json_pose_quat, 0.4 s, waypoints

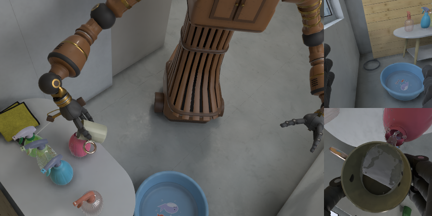R 521 -540 593, 29 50 -81, -86 -25 -45, 69, tips 0 -45 145, 23 38 147, 0 42 147, -23 38 147. L 499 339 617, 61 -79 -7, -78 -59 -23, 126, tips 0 76 145, 23 -74 147, 0 -74 147, -23 -74 147. Camera 1064 -375 1577, -56 11 -82, 0 99 13
{"right": {"position": [0.521, -0.540, 0.593], "rotation": [0.303, -0.789, 0.534, 0.024], "gripper": 0.069, "thumb": [0.000, -0.045, 0.145], "index": [0.023, 0.038, 0.147], "middle": [0.000, 0.042, 0.147], "ring": [-0.023, 0.038, 0.147]}, "left": {"position": [0.499, 0.339, 0.617], "rotation": [0.228, 0.616, -0.394, 0.643], "gripper": 0.126, "thumb": [0.000, 0.076, 0.145], "index": [0.023, -0.074, 0.147], "middle": [0.000, -0.074, 0.147], "ring": [-0.023, -0.074, 0.147]}}

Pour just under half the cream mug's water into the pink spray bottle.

{"right": {"position": [0.521, -0.540, 0.594], "rotation": [0.306, -0.787, 0.535, 0.029], "gripper": 0.054, "thumb": [0.000, -0.013, 0.138], "index": [0.023, 0.021, 0.144], "middle": [0.000, 0.024, 0.145], "ring": [-0.023, 0.019, 0.143]}}
